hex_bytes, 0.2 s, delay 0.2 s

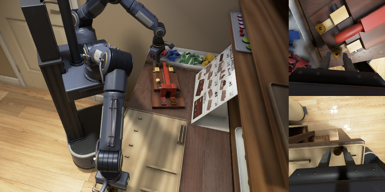R -87 811 314, 0 100 0, -97 0 24, 36. L 104 764 1092, 1 100 0, -53 1 -85, 36. Base. Camera 1601, 2 70 71, 100 -3 0

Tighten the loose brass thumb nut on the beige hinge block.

800800800800800800AB2800800800800800800ACD800800800
